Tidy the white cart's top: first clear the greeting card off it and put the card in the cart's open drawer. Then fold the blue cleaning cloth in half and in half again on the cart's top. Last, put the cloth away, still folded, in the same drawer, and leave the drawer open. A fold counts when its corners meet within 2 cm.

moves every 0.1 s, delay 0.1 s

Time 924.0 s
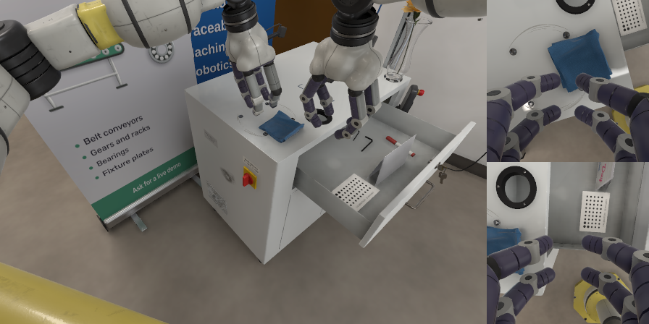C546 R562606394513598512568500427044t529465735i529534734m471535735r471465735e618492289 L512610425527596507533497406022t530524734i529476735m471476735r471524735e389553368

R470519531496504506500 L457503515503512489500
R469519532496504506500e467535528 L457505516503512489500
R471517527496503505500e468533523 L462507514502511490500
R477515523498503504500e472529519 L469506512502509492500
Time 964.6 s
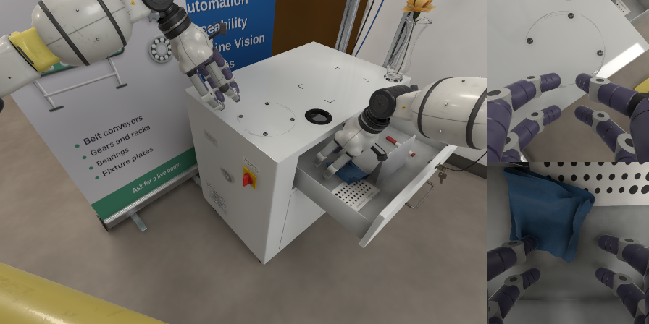C546 R588678423481595524421500438094t529440735i529560735m471560734r471440735e644557300 L487612435550587503506500400022t530524734i529476735m471476735r471524735e357566359

R504500501
hold
hold
hold
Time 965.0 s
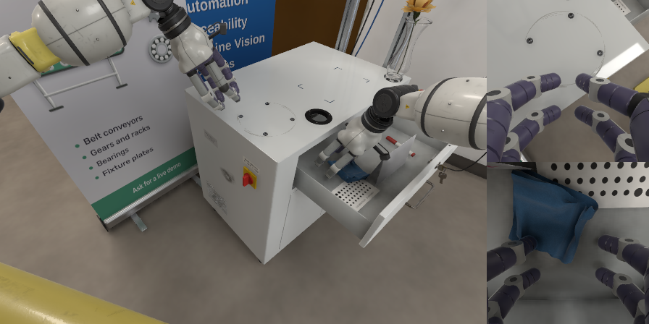C546 R590678424481595524421500438094t529440735i529560735m471560734r471440735e644557299 L487612435550587503506500400022t530524734i529476735m471476735r471524735e357566359

R497500499
R494500498501500500500
R491500498502500501500
R489500498
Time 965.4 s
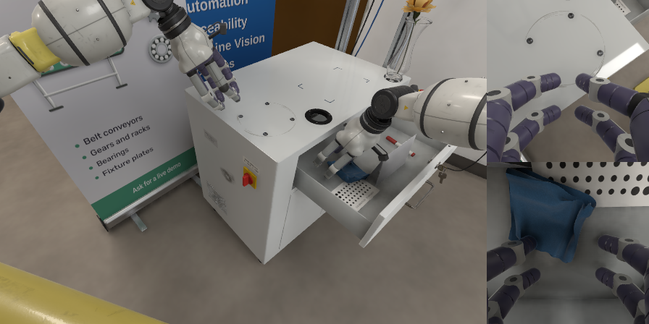C546 R588678423481595525421500438095t529439735i529560735m471560734r471440735e644557299 L487612435550587502506500400022t530524734i529476735m471476735r471524735e357566359

R488500498501500502500
R488499498502500502500
R492499498t501501500
R493500498
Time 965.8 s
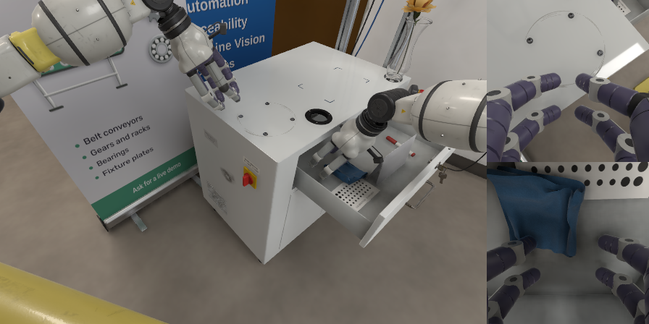C546 R583678423479594528421501438095t529439735i529560735m471560734r471440735e645556299 L487612435550587502506500400022t530524734i529476735m471476735r471524735e357566359

R496500500500499501500
R498501500t499500500
R500500500500500501500
hold
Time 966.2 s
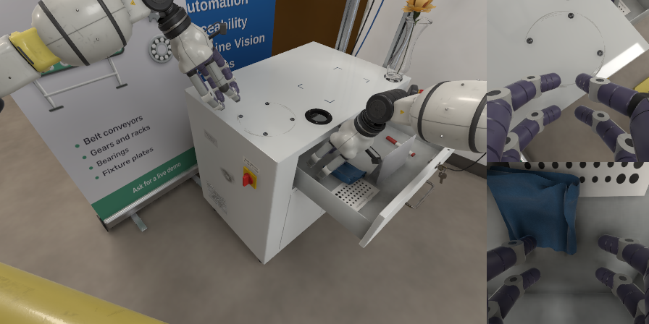C546 R582678422478594528422500438094t530440735i529560735m471560734r471440735e645556299 L487611435550587502506500400022t530524734i529476735m471476735r471524735e357566359

hold
hold
R501498499t500506500i500494500m500494500r500506500e499493500
R501495499500500499500t500512500i500488500m500488500r500512500e499492500
R502490498500500497500t500512500i500488500m500488500r500512500e499490500
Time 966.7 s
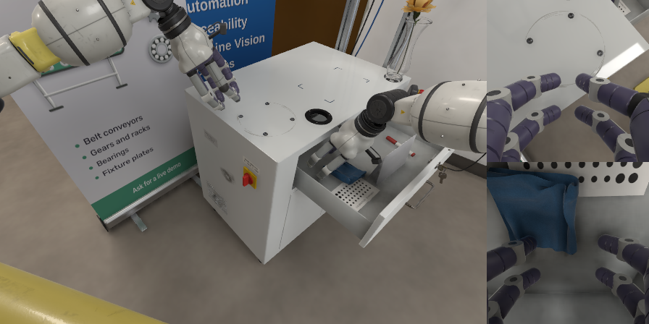C546 R582677422478593528421500438092t529441735i529559735m471559734r471441735e645555298 L487611435550587503506500400022t530524734i529476735m471476735r471524735e357566359

R502487496499500496500t500512500i500488500m500488500r500512500e498485499
R502485495499500496500t500512500i500488500m500488500r500512500
R502485496499500495500t500503499i500496499m500497499r500504499
R503488494498501493500t500507498i500489498m500490498r500510498
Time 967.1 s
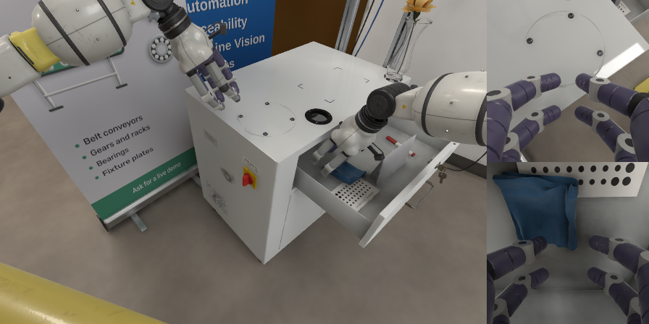C546 R583672421482594528421504438059t529458735i529543735m471543734r471456735e645549298 L487612435550587502506500400022t530524734i529476735m471476735r471524735e357566359

R504491493498501491500t500503500i500497500m500498500r500503500
R504494492497501489500t500508499i500490498m500491499r500510498
R504496491497502487500t500499501i500501501m500501501r500499501
R504497490497502486500m500501501
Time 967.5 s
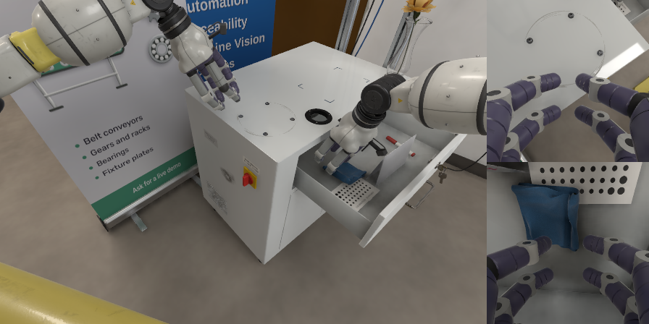C546 R585668418494596526422512439045t529464734i529535734m471536733r471464734e640541300 L487611435550587502506499400022t530524734i529476735m471476735r471524735e357566359

R505497490496502486500e475488509
R505496491496502486500e479498509
R504497492497502487500i500501500
R502499493498501490500e483498507
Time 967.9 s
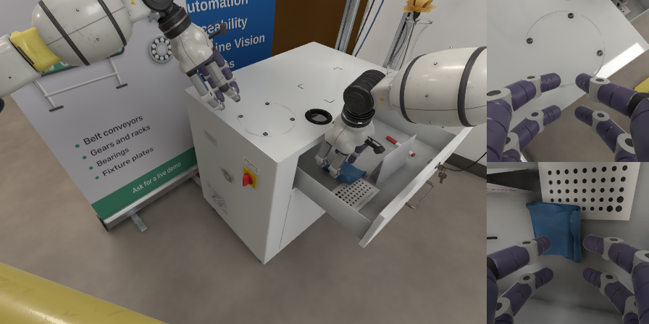C546 R588666413513597522423524441049t529462734i529537735m471537734r471462734e632536303 L487611435550587502506499400022t530524734i529476735m471476735r471524735e357566359

R501499495498501493500e489502505
Re493503504
R500500500499500498500
hold
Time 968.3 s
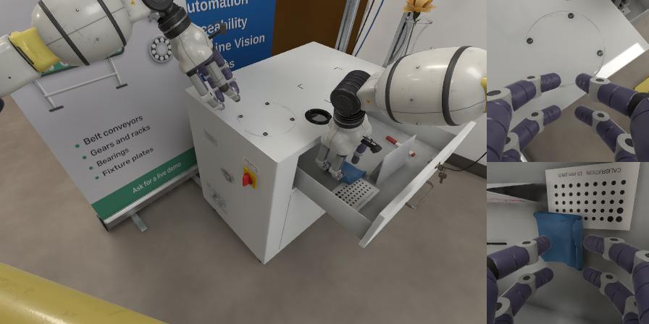C546 R590666411524595519425531441049t529462734i529537735m471537734r471462734e627535305 L487612435550587502506500400022t530524734i529476735m471476735r471524735e357566359

hold
R500503500498500503500t500505500i500495500m500496500r500505500
R499505499496500506500
R499508499493500509500t500505500i500495500m500496500
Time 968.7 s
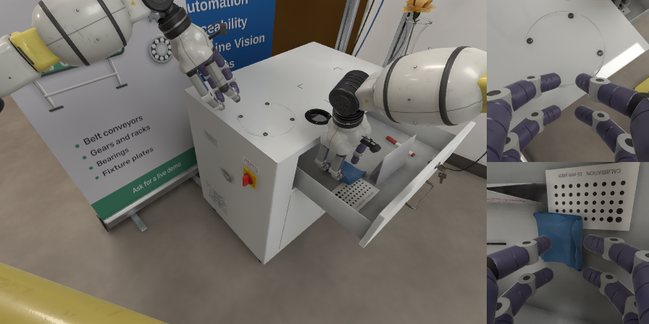C546 R589666411523596518425529441047t529463734i529537734m471537734r471463734e627536305 L487612435550587502506500400022t530524734i529476735m471476735r471524735e357566359

R498511499491500511500t500504500i500496500m500496500r500505500
R498513499492500510500t500502499i500497499r500503499
R499514499495500507500t500506498i500491497m500491497r500509497
R499514499498500504500t500502500i500497500m500498500r500502500
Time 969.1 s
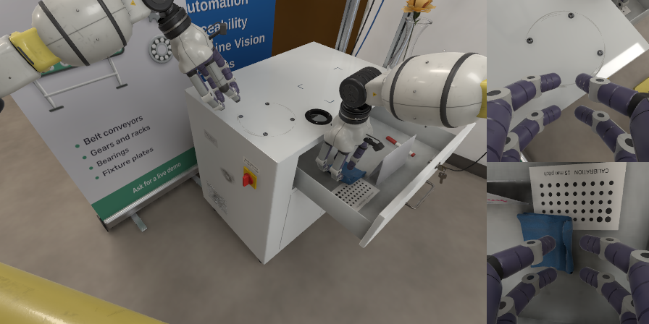C546 R588671410509599507422511438035t529469734i529531734m471531734r471469734e630546305 L487612435550587503506500400022t530524734i529476735m471476735r471524735e357566359

R500515500499501502500t500505499i500493498m500493498r500507498
R500515500t500497502i500503502m500503502r500496502
R500514500500500501500t500497501i500504501r500497501
R500511500i500505502r500496502
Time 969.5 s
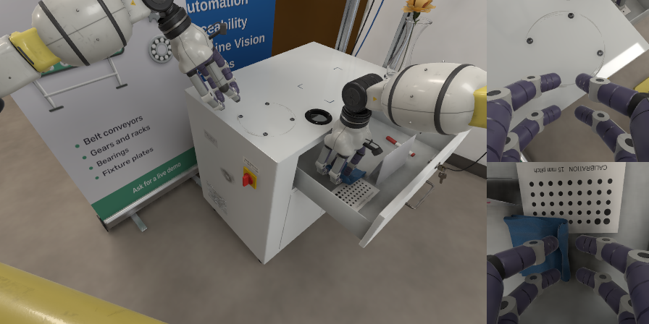C546 R587677410505600504421506439026t529473733i529525733m471526733r471474733e630552306 L487612435550587503506500400022t530524734i529476735m471476735r471524735e357566359

R500507500500500500500
hold
hold
hold
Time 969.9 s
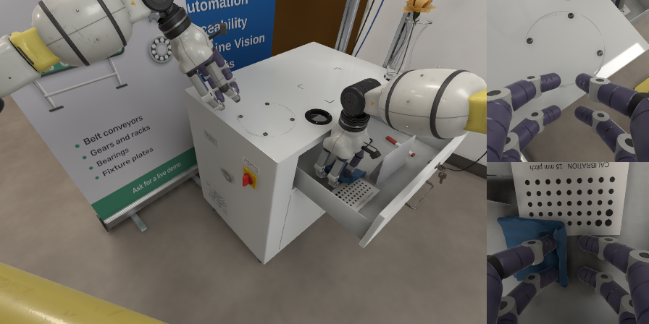C546 R587680410505600503422506438033t529470734i529530735m471529735r471470735e629554307 L487612435550587503506500400022t530524734i529476735m471476735r471524735e357566359

hold
R501501500t500504501i500495500m500495500r500505500
R503501501
R503501502t500505500i500494500m500495500r500505500
R502501502t500506500i500495500m500495500r500505500
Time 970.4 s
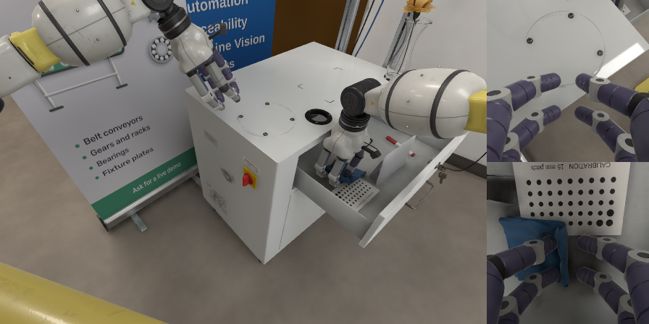C546 R588680410505600503422506438027t529473735i529526735m471526735r471474735e629554307 L487612435550587503506500400022t530524734i529476735m471476735r471524735e357566359

R502501501t500505500i500495500m500495500r500505500
R503501501t500505500i500494500m500495500r500505500
R503501502t500505500i500494500m500495500r500505500
R503501502t501505500i500494500m500495500r500505500
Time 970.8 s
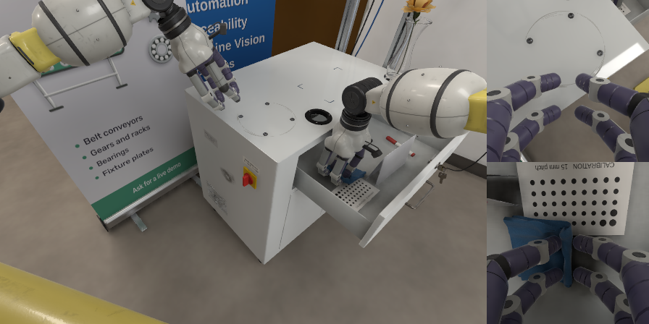C546 R589680411505600503422506438014t529480735i529520735m471520735r471480735e629554307 L487612435550587503506500400022t530524734i529476735m471476735r471524735e357566359

R502501501t501505500i500494500m500495500r500505500
R502501501t500505500i500494500m500494500r500505500
R503502501t500506500i500493499m500494500r500505500
R503502502t500501499i500497498m500494499r500506499
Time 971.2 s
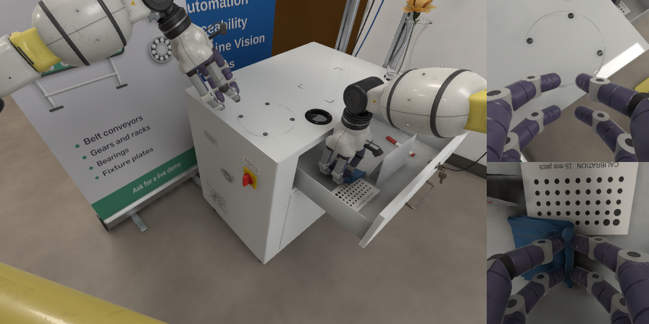C546 R590680412505600503422506438006t529485735i529516736m471515735r471485735e629555307 L487612435550587503506500400022t530524734i529476735m471476735r471524735e357566359

Rm500493499r500507499
Rm500496499r500507499
Rt500504499i500493498m500493497r500507497
R501500500t500510497i500485495m500485493r500514493
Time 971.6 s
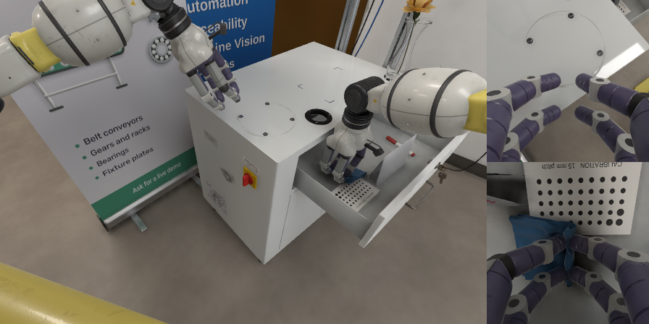C546 R591680412505600503421506438003t529486734i529515735m471514736r471486736e629555307 L487612435550587502506500400022t530524734i529476735m471476735r471524735e357566359

R503497502t500514495i500479491m500478489r500521489
R505494504t500514494i500478490m500477489r500522489
R508488507
R510483509
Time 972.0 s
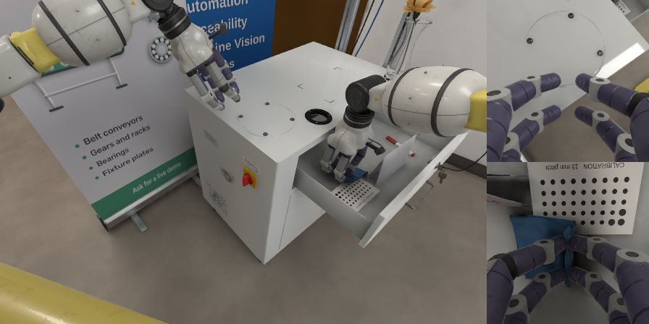C546 R592678413505600503422506438000t529488734i529513735m471513735r471487735e629555307 L487612435550587502506500400022t530524734i529476735m471476735r471524735e357566359

R512481510
R512482510
R513483511500500500500
R512483511
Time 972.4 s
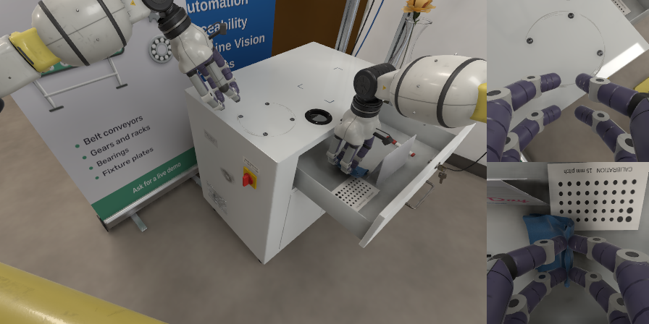C546 R597671417504600503421505438000t529488734i529513735m471513735r471487735e629553307 L487612435550587503506500400022t530524734i529476735m471476735r471524735e357566359

R513483511
R512484511
R510487509
R507491506
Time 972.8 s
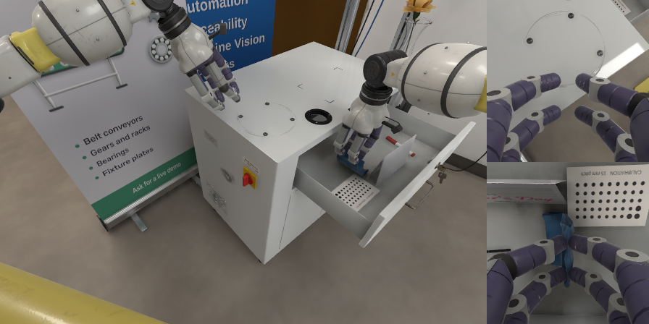C546 R602663422503600503422505438000t529488734i529513735m471513735r471487735e627553308 L487612435550587502506500400022t530524734i529476735m471476735r471524735e357566359

hold
R501499501
hold
hold
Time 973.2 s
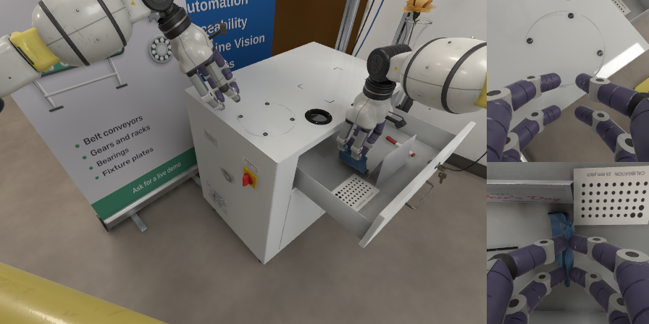C546 R604661423504600503422505438000t529488734i529513735m471513735r471487735e626552308 L487612435550587502506500400022t530524734i529476735m471476735r471524735e357566359

hold
hold
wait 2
R504497503
R507494505
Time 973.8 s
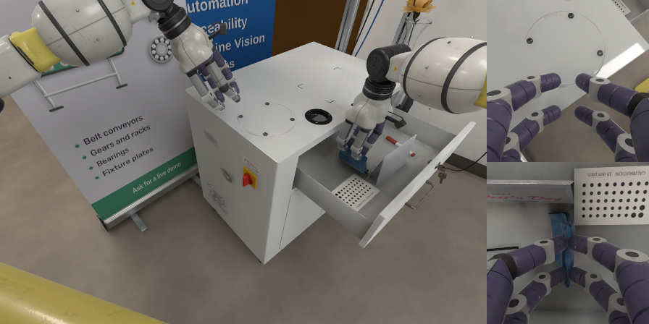C546 R604661423504600503422505438000t529488734i529513735m471513735r471487735e626552308 L487612435550587502506500400022t530524734i529476735m471476735r471524735e357566359

R507493506
R505495504
R502500502
R499506500
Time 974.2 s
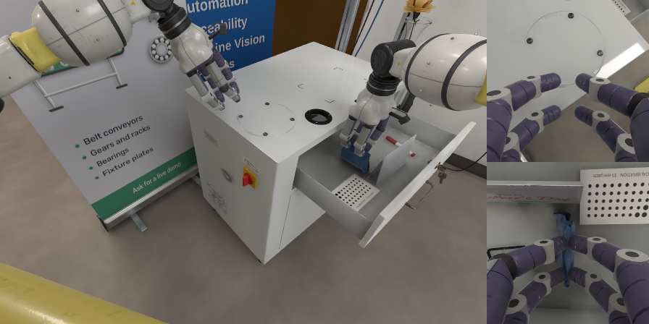C546 R607659425504600503421505438000t529488734i529513735m471513735r471487735e624553309 L487612435550587503506500400022t530524734i529476735m471476735r471524735e357566359

R497510498
R495512497500500500500
R495512496
R495512496499500501500
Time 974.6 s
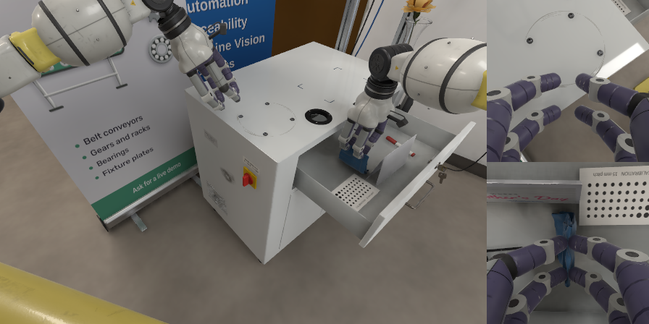C546 R606662425504600503421505438000t529488734i529513735m471513735r471487735e624554309 L487612435550587502506500400022t530524734i529476735m471476735r471524735e357566359

R496510496
R496508497
hold
hold
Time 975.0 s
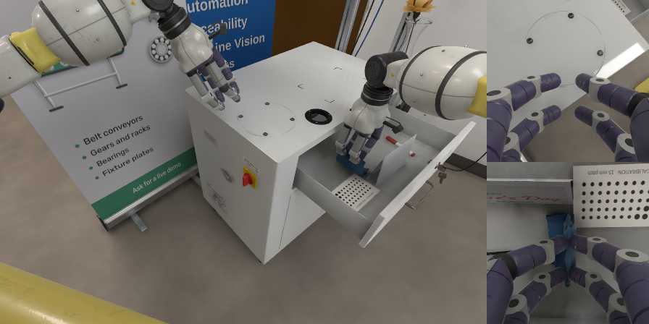C546 R604667423503600502421504438000t529488734i529513735m471513735r471487735e625556309 L487612435550587502506500400022t530524734i529476735m471476735r471524735e357566359

hold
hold
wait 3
R498504498t500512495i500481491m500480491r500519491
R497507497t500503497i500492495m500492495r500508495
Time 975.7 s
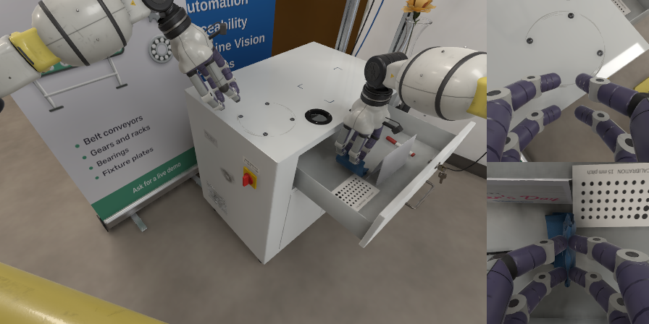C546 R604667423503600502421504438000t529488734i529513735m471513735r471487735e625556309 L487612435550587502506500400022t530524734i529476735m471476735r471524735e357566359

R498506498t500494499i500504498m500505498r500496498
Rt500491501i500509500m500509500r500492500
R500500500t500491502i500510502m500510501r500491501
Rt500495501i500506501m500506501
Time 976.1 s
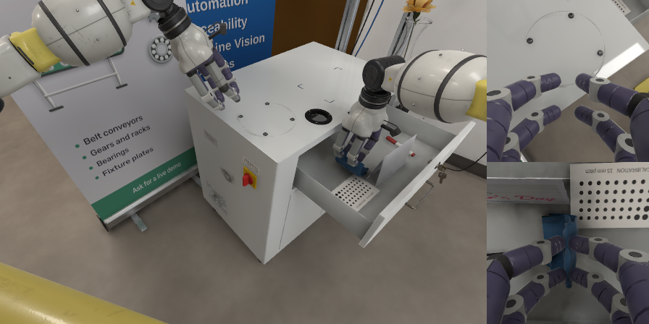C546 R603669422503600502421504438008t529482734i529516733m471516734r471484734e625557308 L487612435550587502506500400022t530524734i529476735m471476735r471524735e357566359

Rt500499500r500498500
hold
hold
hold
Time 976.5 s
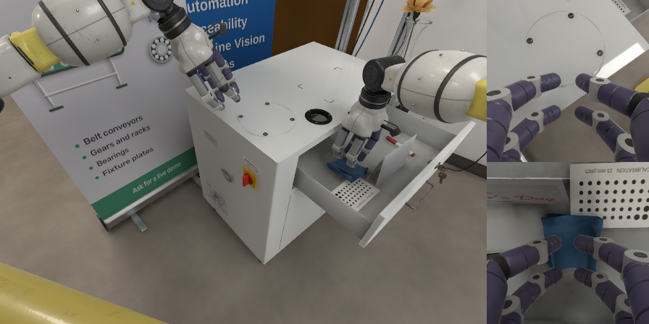C546 R603669422503600502421504438018t529478735i529522734m471522735r471478734e625557309 L487612435550587502506500400022t530524734i529476735m471476735r471524735e357566359

hold
R498496498
R496492496501500499500
R492485493502500497500
R488480489503500497500
R484478486503500496500e509468492
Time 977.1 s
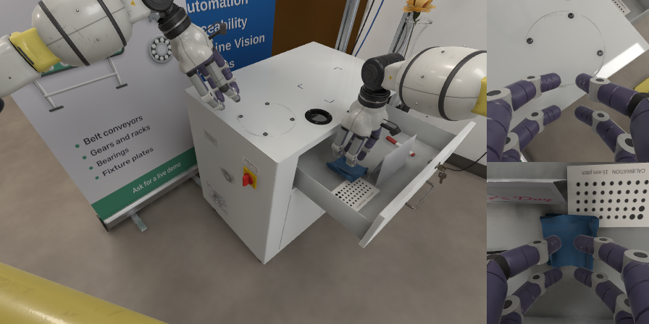C546 R601665421505600504421507438018t529478735i529522734m471522735r471478734e627552307 L487612435550587502506500400022t530524734i529476735m471476735r471524735e357566359

R483478483503500495500
R482479483503500495500
R482481484502500496500
R486486488501499497500
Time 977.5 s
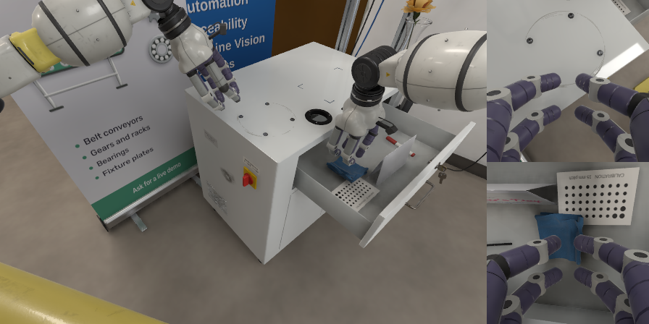C546 R594656414513598511422517439018t529478735i529522734m471522735r471478734e631538303 L487612435550587502506499400022t530524734i529476735m471476735r471524735e357566359

R491491492500500499500
R496496496499500500500
R499499499
hold
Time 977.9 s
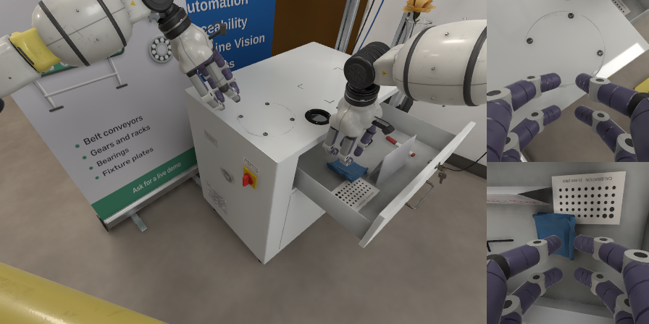C546 R590652411517598514423522440018t529478735i529522734m471522735r471478734e631532302 L487612435550587502506500400022t530524734i529476735m471476735r471524735e357566359

hold
hold
hold
R500507501500500501500t500493500i500507500m500507500r500493500
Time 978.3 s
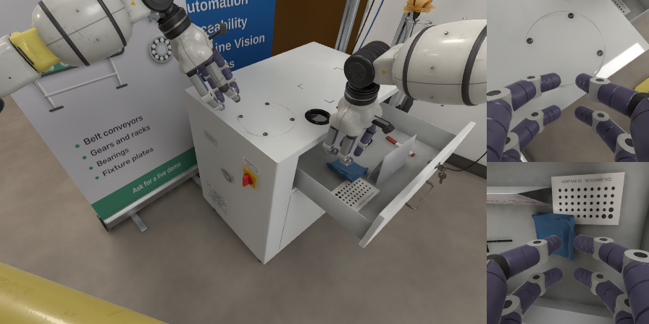C546 R590652411516598513423521439018t529478735i529522734m471522735r471478734e631532302 L487612435550587502506500400022t530524734i529476735m471476735r471524735e357566359

R501515502498500502500
R503528503497500504500m500505500
R503535505496500506500
R503537503496500506500
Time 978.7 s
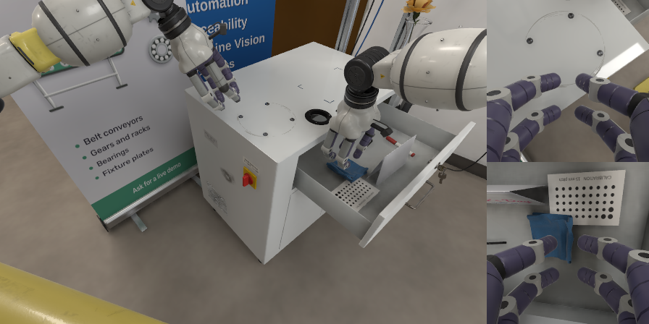C546 R590658411513599510423516439031t529471735i529528734m471528735r471472734e631538304 L487612435550587503506500400022t530524734i529476735m471476735r471524735e357566359

R503533503497500504500
R502526502499500503500
R501521501
R502518501500500501500
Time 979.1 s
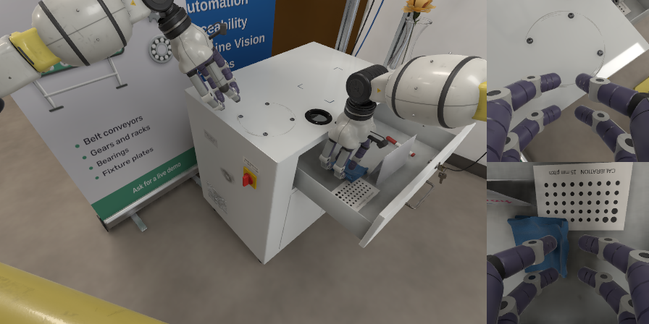C546 R591672412506600504422507438032t529471735i529529734m471529735r471471734e630551306 L487612435550587503506500400022t530524734i529476735m471476735r471524735e357566359

R501518500
R501513501
R500509500
R500503500
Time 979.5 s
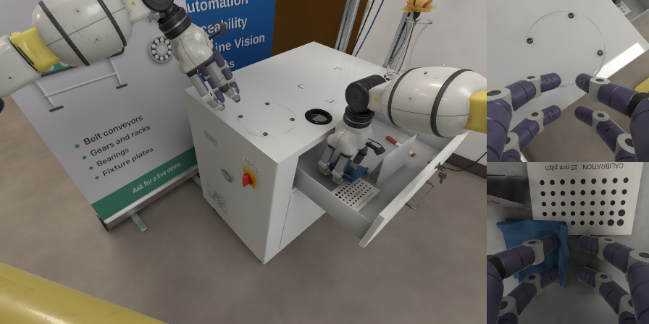C546 R591680412504600503422505438032t529471735i529529734m471529735r471471734e629556307 L487612435550587502506500400022t530524734i529476735m471476735r471524735e357566359

R500502499500500501500
hold
hold
Rt501500500
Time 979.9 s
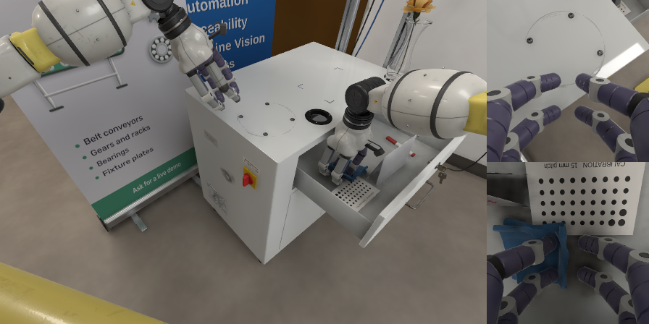C546 R591680413504600503422505438032t529471735i529529734m471529735r471471734e629556307 L487612435550587502506500400022t530524734i529476735m471476735r471524735e357566359

hold
R501501500t501505500i500496500m500495500r500505500
R502501501t500505500
R502501501t500505500i500496500m500495500r500505500
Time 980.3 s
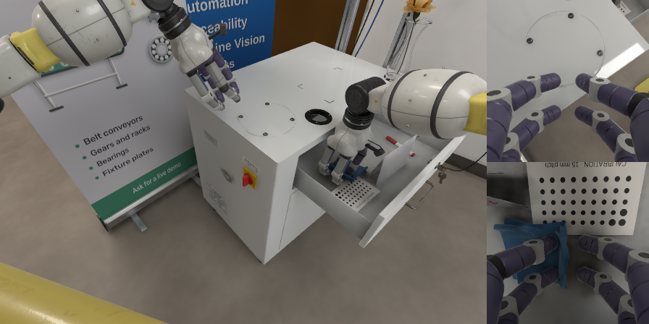C546 R591680413504600503422505438028t530474735i529527734m471526735r471474734e629556307 L487612435550587502506500400022t530524734i529476735m471476735r471524735e357566359

R502501501t500505500i500496500m500494500r500505500
R502500502t500505500i500496500m500495500r500505500
R503501502t500505500i500496500m500494500r500505500
R503501502t500505500i500496500m500494500r500505500
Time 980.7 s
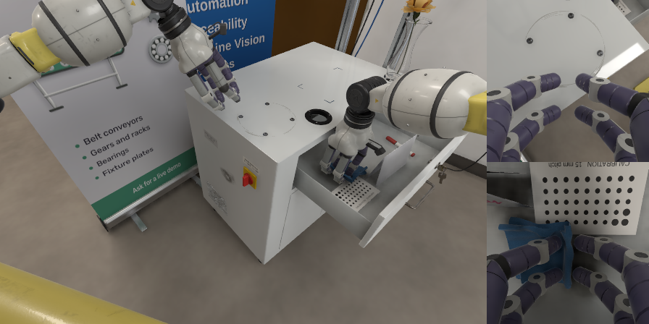C546 R592680414504600503422505438016t530480734i529522734m471520735r471480734e629557307 L487612435550587503506500400022t530524734i529476735m471476735r471524735e357566359

R503500502t500505500i500496500m500494500r500505500
Rt500505500i500495500m500494500r500505500
R502501501t500505500i500495500m500494499r500505500
R503501502t500505500i500495500m500493499r500506499
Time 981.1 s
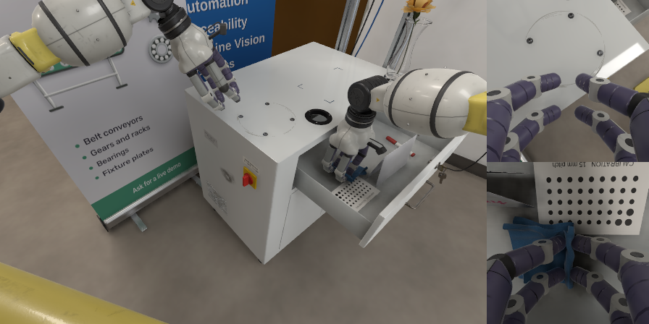C546 R593680414504600503422505438005t529486734i529517734m471515736r471483735e629558307 L487612435550587503506500400022t530524734i529476735m471476735r471524735e357566359

R503501502t500505500i500495500m500496499r500507499
R502501502t500505500i500495500m500499499r500501499
Rt500506500i500498499
R501500500t500504498i500492497m500492497r500508497
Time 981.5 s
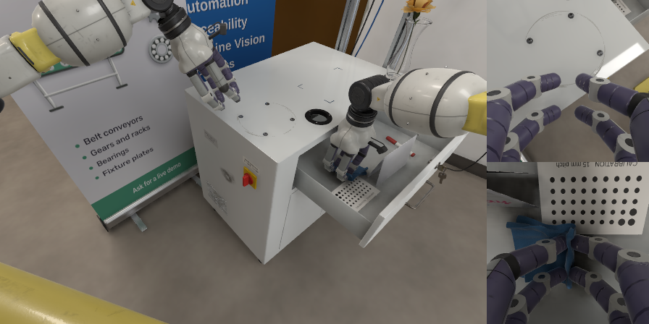C546 R594680415504600503422505438001t529490736i529516736m471513735r471486735e628558307 L487612435550587503506500400022t530524734i529476735m471476735r471524735e357566359

R502497501t500509495i500484493m500484494r500516494
R503491503t500514493i500476490m500477491r500523491
R504482505t500516493i500476490m500476490r500524490
R505476505
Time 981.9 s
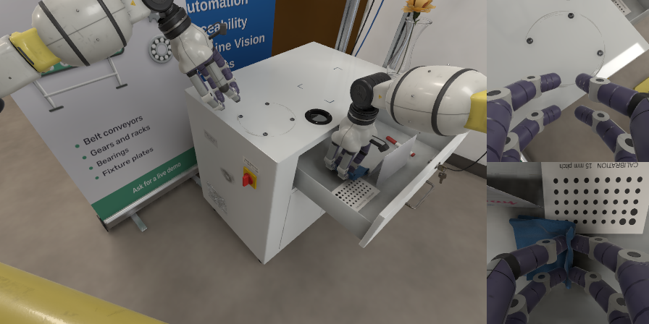C546 R595677416504600503422505438000t529490735i529516735m471512735r471486735e629557307 L487612435550587502506500400022t530524734i529476735m471476735r471524735e357566359

R503474503m500476489e499485500
R500475501e499483499
R495476498
R493475495499500500500
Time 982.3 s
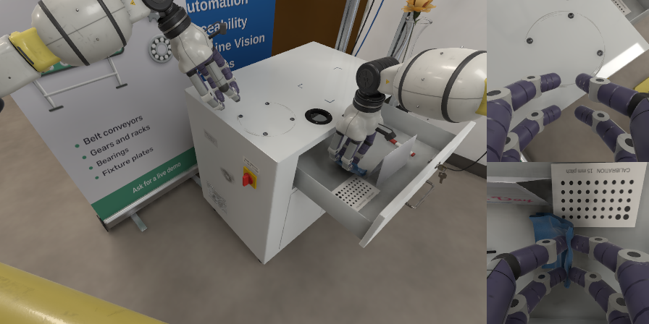C546 R596666417504600504422505438000t529490735i529516735m471512735r471486736e629551306 L487611435550587502506500400022t530524734i529476735m471476735r471524735e357566359

R491476492
R491476493499500501500
R493481495
R495487497
